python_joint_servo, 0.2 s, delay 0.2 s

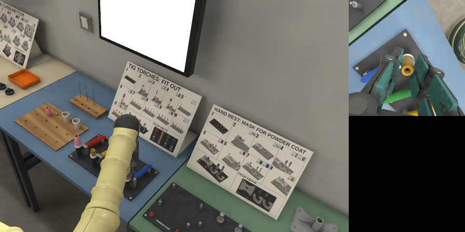R joints 161 80 25 117 -79 -91 172, 565 -519 117, 0 0 -100, -63 78 0, 24. Torso joints 551. Base. Camera 21 -1010 1026, 66 39 -64, 57 -81 10
arm.servo_j([2.814, 1.404, 0.434, 2.043, -1.385, -1.591, 2.996])
arm.gripper.move(0.024)
torso.move(0.551)
base.move(0.000, 0.000, 0.000)

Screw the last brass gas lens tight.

arm.servo_j([2.814, 1.404, 0.432, 2.043, -1.384, -1.590, 2.995])
arm.gripper.move(0.000)
